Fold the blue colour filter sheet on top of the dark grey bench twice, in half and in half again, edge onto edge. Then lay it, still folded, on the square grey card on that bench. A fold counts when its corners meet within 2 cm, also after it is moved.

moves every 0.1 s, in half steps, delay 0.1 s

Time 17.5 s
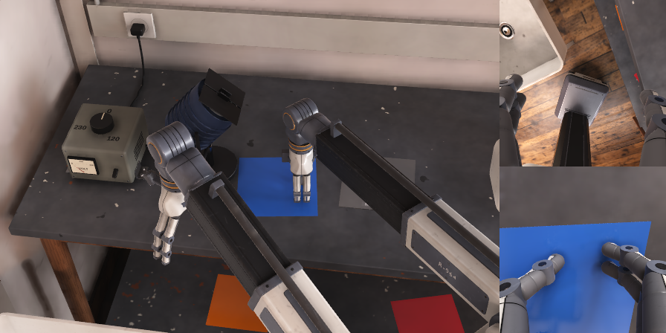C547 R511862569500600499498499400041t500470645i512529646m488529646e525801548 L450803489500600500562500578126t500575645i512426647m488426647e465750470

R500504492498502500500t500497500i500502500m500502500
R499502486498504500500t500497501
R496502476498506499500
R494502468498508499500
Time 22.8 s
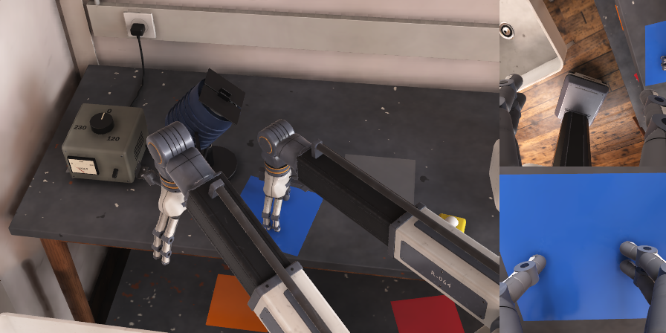C547 R496862550499600500471500404084t500449645i512549647m488551647e513801530 L450803489500600500562500578126t500575645i512426647m488426647e465750470

R498502474500486498500
R500502484i500503500
R500502492
hold
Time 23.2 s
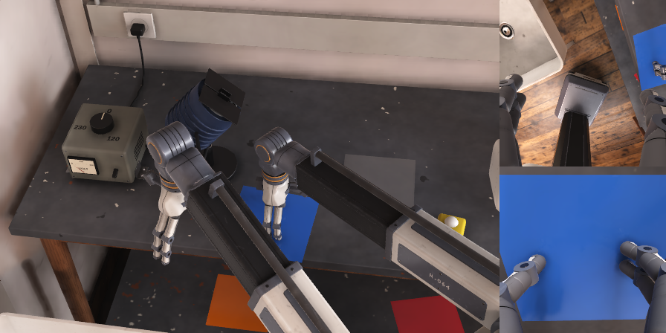C547 R496862546500600499478499402084t500449645i512549647m488550647e513801527 L450803489500600500562500578126t500575645i512426647m488426647e465750470

Rt500501500m500498500
R501502496
R501502489
R505502480
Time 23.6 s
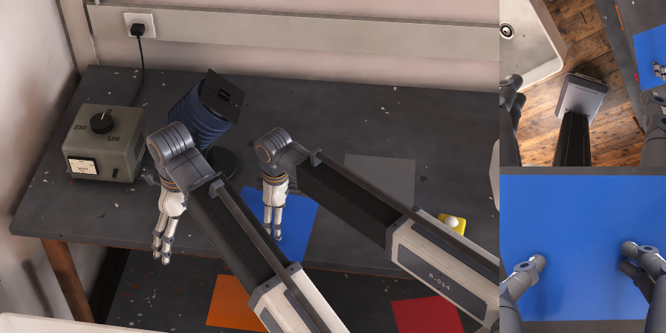C547 R496862545500600499478499402084t500449645i512550647m488550646e513801526 L450803489500600500562500578126t500575645i512426647m488426647e465750470

R519502469
R536502460i500502500
R550502461
R560502469500498500500i500501500
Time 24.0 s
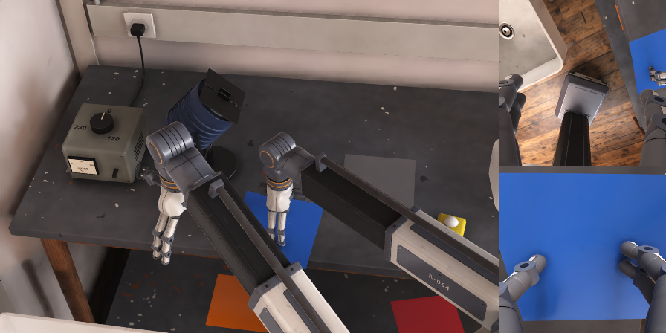C547 R500863539500600499478499402083t500450645i512550647m488550646e519801520 L450803489500600500562500578126t500575645i512426647m488426647e465750470

R564502476t500500501
R565502480
R562502483502498500500
R556502486
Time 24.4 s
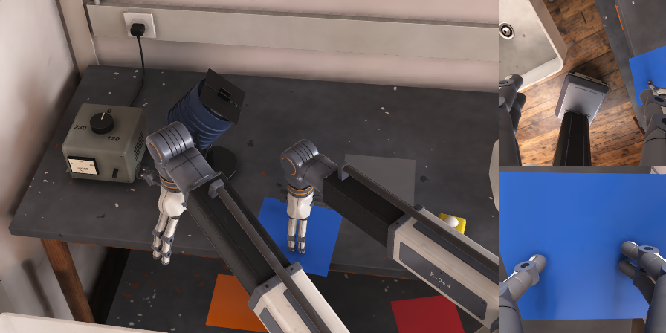C547 R512863535500600500479500402083t500449646i512550647m488549647e530800515 L450803489500600500562500578126t500575645i512426647m488426647e465750470

R543502491
R530502495
hold
Rt500500499
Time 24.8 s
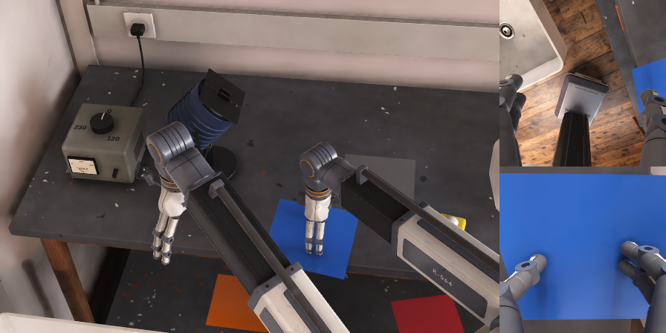C547 R520863534500600500479500402083t500450646i512550647m488549647e536800513 L450803489500600500562500578126t500575645i512426647m488426647e465750470

hold
Ri500501500
R503502497i500499500
R503500497i500499500
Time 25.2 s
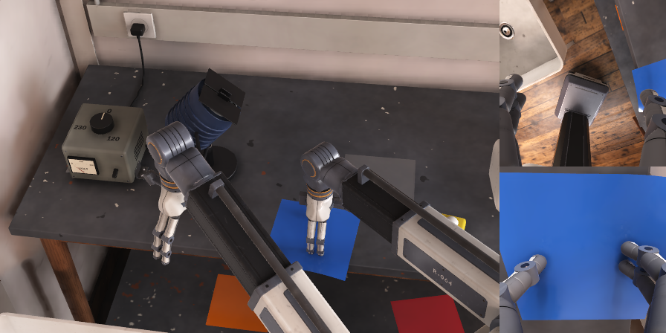C547 R520863534500600500479500402083t500450645i512550646m488549646e536800514 L450803489500600500562500578126t500575645i512426647m488426647e465750470

R501484496506498499500
R497466488512500497500t500504500i500496500m500495500
R488452466527502493500t500512500i500488500m500487500
R480450445543504489500i500488500
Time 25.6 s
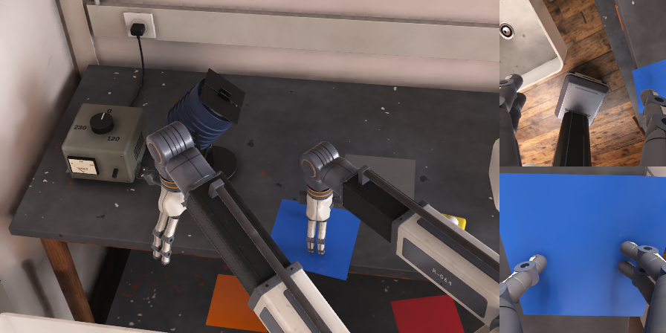C547 R519859532501600505479505402078t500452645i512548646m488546646e534796506 L450803489500600500562500578126t500575645i512426647m488426647e465750470

R472460429555504489500t500508500i500488500m500488500
R471474425557506488500t500509500i500488500m500488500
R471488425558506486500t500511500i500488500m500490500
R474498426558504484500t500510500i500495500m500495500
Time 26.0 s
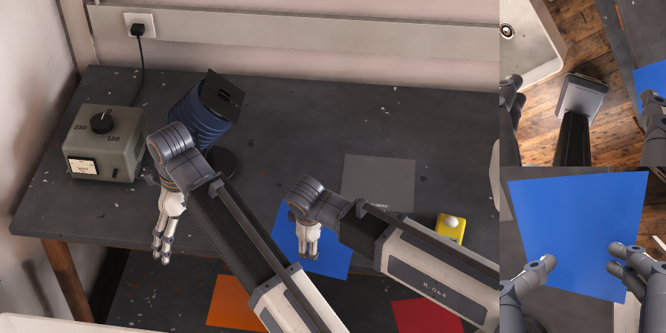C547 R514852519510591541477542412050t500465645i512532647m488531647e527797475 L450803489500600500562500578126t500575645i512426647m488426647e465750470

R476508430556502484500t500505500i500496500m500497500
R482518434556502486500m500498500
R488536451552500487500t500507498i500492498m500492498
R492550469545500489500t500503500i500498500m500498500
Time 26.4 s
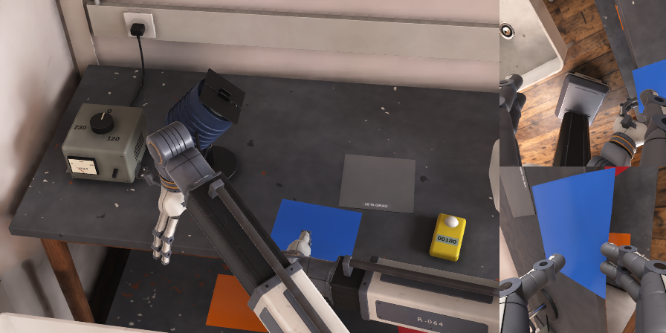C547 R509854506520565573483576437038t500472645i512527647m488526647e520812451 L450803489500600500562500578126t500575645i512426647m488426647e465750470

R497544488529500491500t500508498i500495499m500495499
R502530500513500495500t500498501i500502501m500503501
R505514503504500499500
Ri500503501
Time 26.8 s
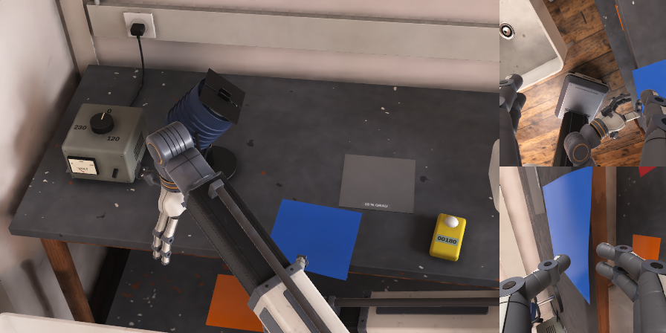C547 R508862504523550584487587452030t500476645i512524646m488524646e518824447 L450803489500600500562500578126t500575645i512426647m488426647e465750470

hold
Rt500499500
R500498502
R501502506
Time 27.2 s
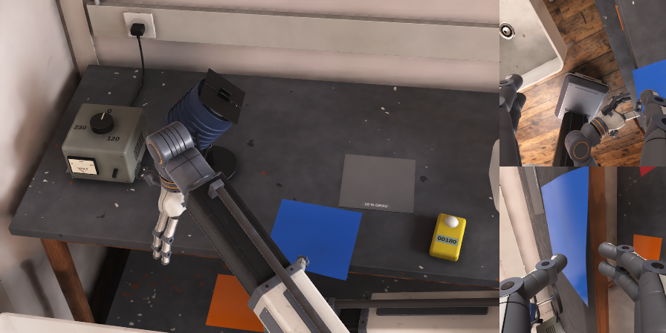C547 R508862504523550584487587452035t500473645i512526647m488526647e518824447 L450803489500600500562500578126t500575645i512426647m488426647e465750470

R505508511
R508510517500502500500
R508510523
R508506525
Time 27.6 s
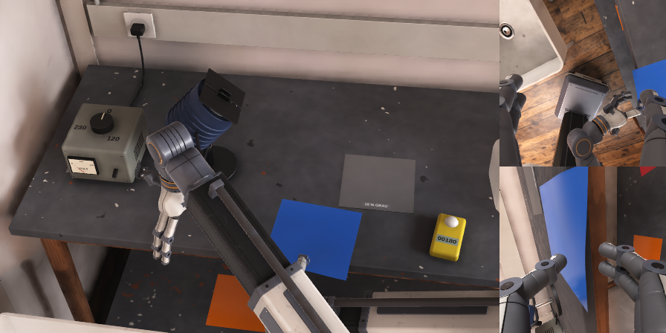C547 R509864507523550583487587452035t500473645i512526647m488526647e519826450 L450803489500600500562500578126t500575645i512426647m488426647e465750470

R508502525t500504500i500495500m500496500
R507500519m500495500
R505498513t500504500i500495500m500495500
Rt500504500i500495500m500495500
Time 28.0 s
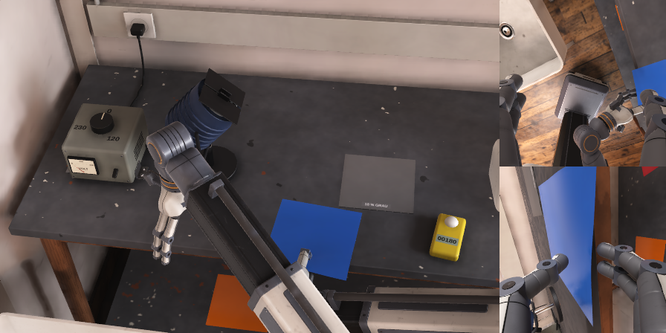C547 R510865511523550583487587452028t500476645i512522647m488522647e519826453 L450803489500600500562500578126t500575645i512426647m488426647e465750470

R502494501t500504500i500495500m500495500
Rt500504500i500495500m500495500
R501494498t500504500i500494500m500495500
R501494498t500504500i500495500m500495500
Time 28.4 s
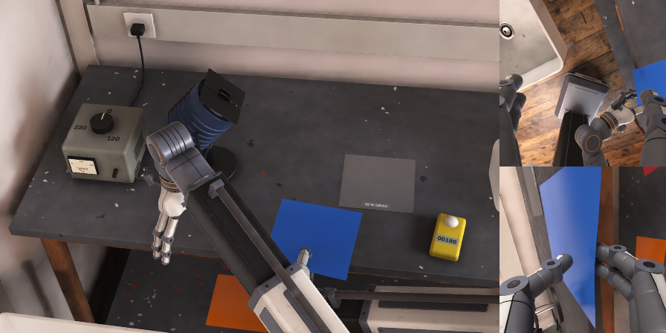C547 R511865512523550583487587452018t500481645i512516647m488517647e520826453 L450803489500600500562500578126t500575645i512426647m488426647e465750470

R502492500t500504500i500494500m500495500
Rt500504500i500494500m500495500
R502494500t500504500i500494500m500495500
R500494498t500504500i500494500m500495500
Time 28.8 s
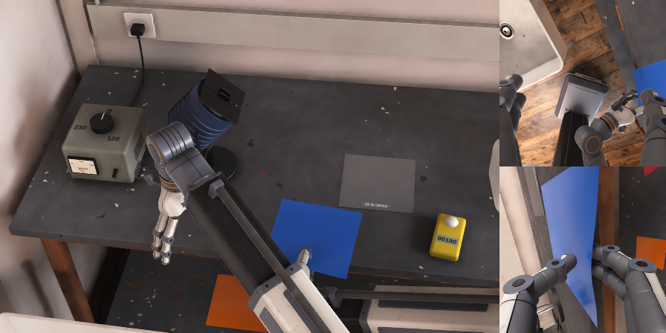C547 R511864512523550583487587452007t500486645i512510647m488511647e520825453 L450803489500600500562500578126t500575645i512426647m488426647e465750470

R500492498t500504501i500494500m500495500
Rt500504501i500494500m500495500
R502494500t500505500i500495500m500494500
Rt500506499i500496499m500494499
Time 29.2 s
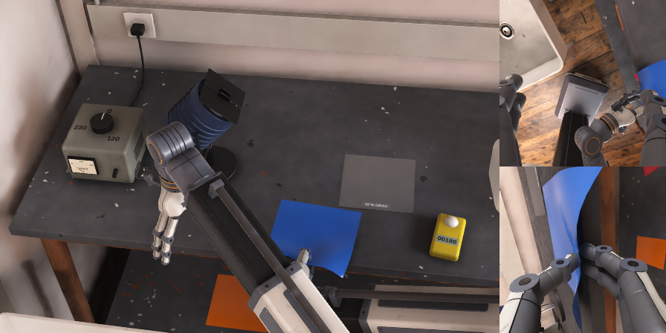C547 R511863512523550583487587452000t500490646i512503647m488505647e520824453 L450803489500600500562500578126t500575645i512426647m488426647e465750470

Rt500507499
Rt500504498i500496498m500497499
Rt500506497i500494497m500495498
hold
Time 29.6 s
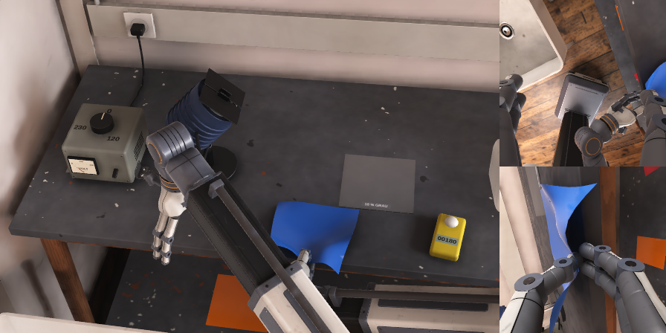C547 R511863512523550583487587452000t500491647i512504648m488504648e520824453 L450803489500600500562500578126t500575645i512426647m488426647e465750470

hold
hold
R502500500
hold
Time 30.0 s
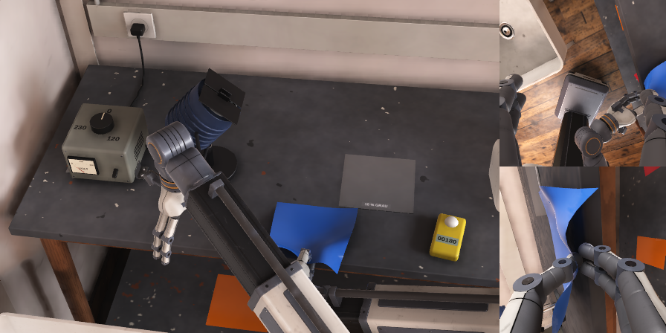C547 R511863512523550583487587452000t500491646i512503648m488504647e520824453 L450803489500600500562500578126t500575645i512426647m488426647e465750470

hold
hold
hold
hold
R500490500496500501500
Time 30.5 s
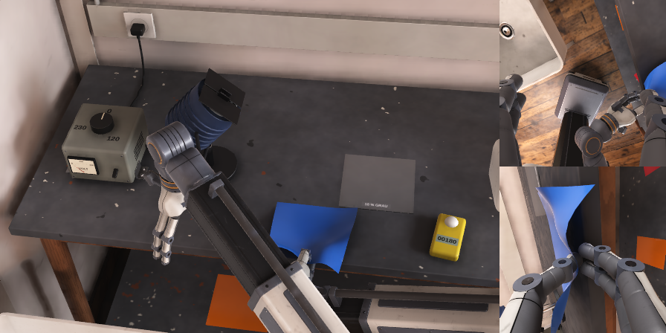C547 R511863512523550583487587452000t500491646i512503648m488504647e520825453 L450803489500600500562500578126t500575645i512426647m488426647e465750470

R500480502490500502500
R503466505481500505500
R505454511473500509500
R506448517466500511500
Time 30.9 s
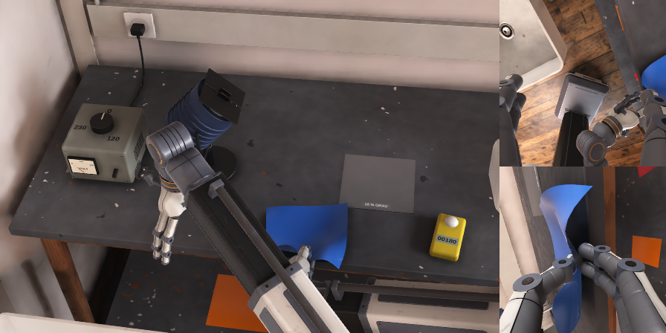C547 R511858513522558578485581444000t500491646i512503648m488503647e521815457 L450803489500600500562500578126t500575645i512426647m488426647e465750470

R507450521464500511500
R508456525462500511500
R508462525462500511500
R509468527462500511500
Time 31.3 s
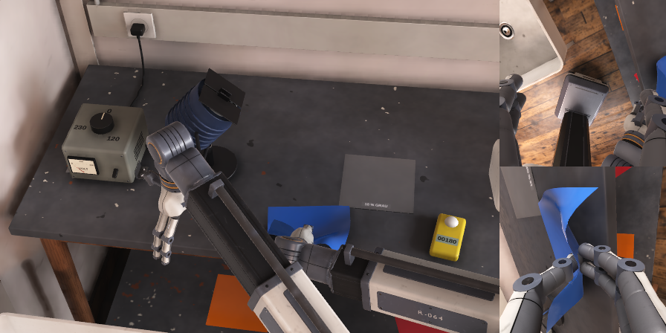C547 R512850517517578560479562425000t500491646i512503648m488503647e525799470 L450803489500600500562500578126t500575645i512426647m488426647e465750470

R509474529463500509500
R509478529463500509500
R509482529462500511500
R509484529462500511500
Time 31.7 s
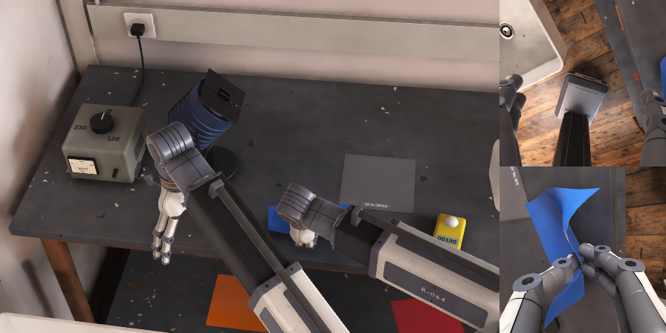C547 R514845522510592537475538411000t500491646i512503648m488503647e528789487 L450803489500600500562500578126t500575645i512426647m488426647e465750470

R509486529464500511500
R509490529464500511500
R509492529462500511500
R509496529461500510500
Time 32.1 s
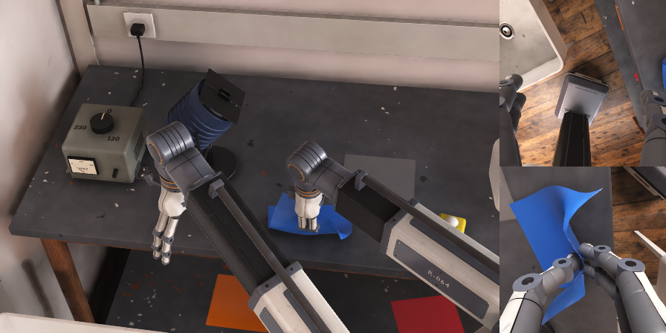C547 R515843528503599511473511404000t500491646i512503648m488503647e532785505 L450803489500600500562500578126t500575645i512426647m488426647e465750470

R509498527461500510500
R509500527462500511500
R509502529462500511500
R509504529461500510500
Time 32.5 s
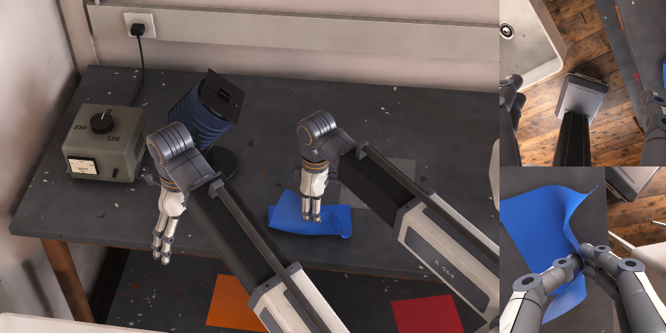C547 R517843533495598483474482405000t500491646i512503647m488503647e535786525 L450803489500600500562500578126t500575645i512426647m488426647e465750470

R509506529463500509500
R509506529464502511500
R510508531467502510500
R513516536479500505500
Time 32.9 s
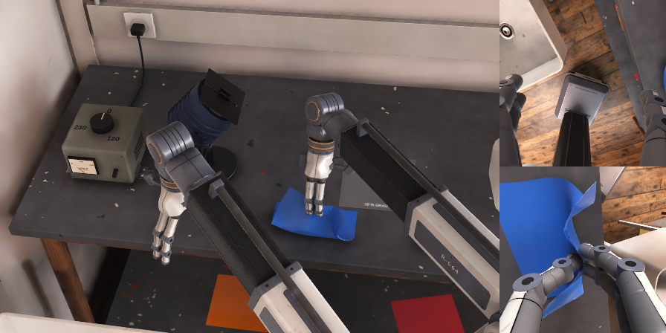C547 R518845539488590458476456414000t500491646i512503647m488503647e539792545 L450803489500600500562500578126t500575645i512426647m488426647e465750470

R514520540
R511520534
R509518527
R506512517
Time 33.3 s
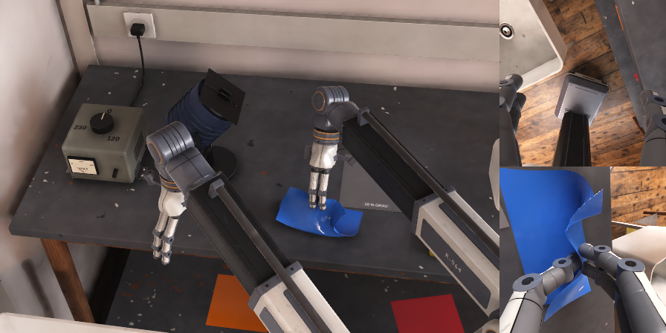C547 R520849547487587452477450417000t500491646i512503647m488503647e540797554 L450803489500600500562500578126t500575645i512426647m488426647e465750470

R505506511
hold
hold
hold
